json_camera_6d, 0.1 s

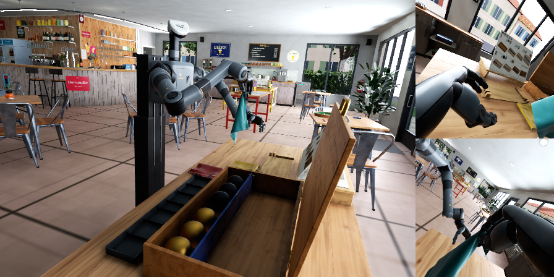R 209 -257 1476, 17 74 65, 41 -66 63, 0, tips 18 47 120, 25 59 125, 6 54 124, -13 51 121. L 308 -80 1712, -31 60 -74, -95 -13 29, 56, tips 17 -10 123, 27 -83 124, 6 -83 125, -16 -83 121. Base. Camera 495, 6 -96 -26
{"right": {"position": [0.209, -0.257, 1.476], "rotation": [-0.895, -0.162, 0.416, 0.412, -0.657, 0.631], "gripper": 0.000, "thumb": [0.018, 0.047, 0.120], "index": [0.025, 0.059, 0.125], "middle": [0.006, 0.054, 0.124], "ring": [-0.013, 0.051, 0.121]}, "left": {"position": [0.308, -0.080, 1.712], "rotation": [-0.079, -0.789, -0.610, -0.947, -0.131, 0.292], "gripper": 0.056, "thumb": [0.017, -0.010, 0.123], "index": [0.027, -0.083, 0.124], "middle": [0.006, -0.083, 0.125], "ring": [-0.016, -0.083, 0.121]}, "base": [0.000, 0.000, 0.000]}

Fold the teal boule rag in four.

{"right": {"position": [0.208, -0.258, 1.477], "rotation": [-0.928, -0.138, 0.345, 0.347, -0.653, 0.673], "gripper": 0.000, "thumb": [0.022, 0.072, 0.106], "index": [0.022, 0.036, 0.115], "middle": [0.006, 0.046, 0.119], "ring": [-0.013, 0.051, 0.121]}, "left": {"position": [0.309, -0.079, 1.711], "rotation": [-0.081, -0.795, -0.601, -0.943, -0.135, 0.306], "gripper": 0.056, "thumb": [0.017, -0.010, 0.123], "index": [0.027, -0.083, 0.124], "middle": [0.006, -0.083, 0.125], "ring": [-0.016, -0.083, 0.121]}, "base": [0.000, 0.000, 0.000]}
